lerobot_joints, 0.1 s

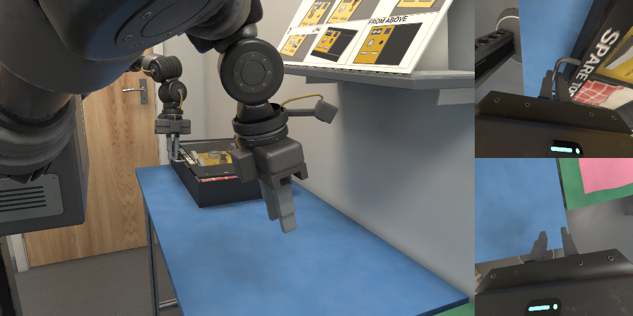R joints 147 61 -124 139 -78 15 -16, 399 -377 212, 26 0 -97, 0 -100 0, 28. L joints 118 63 -118 131 -68 19 70, 378 327 100, -9 -26 -96, 99 2 -10, 8. Torso joints 644. Base. Camera 183 -763 434, 35 89 -30, 93 -36 1
{"right_j1.pos": 146.6, "right_j2.pos": 61.2, "right_j3.pos": -123.7, "right_j4.pos": 139.4, "right_j5.pos": -78.1, "right_j6.pos": 15.2, "right_j7.pos": -16.1, "right_grip.pos": 25, "left_j1.pos": 118.5, "left_j2.pos": 62.6, "left_j3.pos": -117.9, "left_j4.pos": 130.5, "left_j5.pos": -68.0, "left_j6.pos": 18.9, "left_j7.pos": 70.2, "left_grip.pos": 7, "t1.pos": 643.8, "forward.pos": 0.0, "left.pos": 0.0, "turn_left.pos": 0.0}

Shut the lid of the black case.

{"right_j1.pos": 146.7, "right_j2.pos": 61.4, "right_j3.pos": -123.8, "right_j4.pos": 139.5, "right_j5.pos": -78.1, "right_j6.pos": 15.2, "right_j7.pos": -16.2, "right_grip.pos": 25, "left_j1.pos": 117.2, "left_j2.pos": 61.6, "left_j3.pos": -118.3, "left_j4.pos": 129.6, "left_j5.pos": -67.7, "left_j6.pos": 19.4, "left_j7.pos": 69.6, "left_grip.pos": 0, "t1.pos": 643.9, "forward.pos": -0.1, "left.pos": 0.0, "turn_left.pos": 0.0}
